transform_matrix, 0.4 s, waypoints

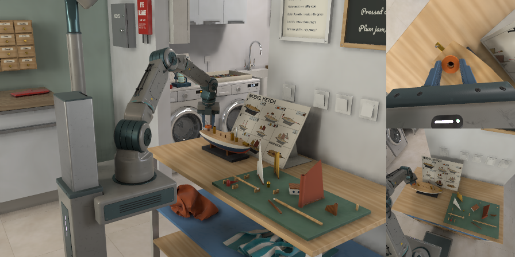R 629 322 119, 12 17 -98, 78 -63 -2, 35. Camera -511 -1269 671, 53 80 -28, 84 -55 0
matrix: 0.616 0.779 0.117 0.629 0.760 -0.627 0.173 0.322 0.208 -0.018 -0.978 0.119; gripper: 0.035

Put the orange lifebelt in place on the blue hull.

matrix: 0.616 0.779 0.117 0.629 0.760 -0.627 0.173 0.322 0.208 -0.017 -0.978 0.109; gripper: 0.001
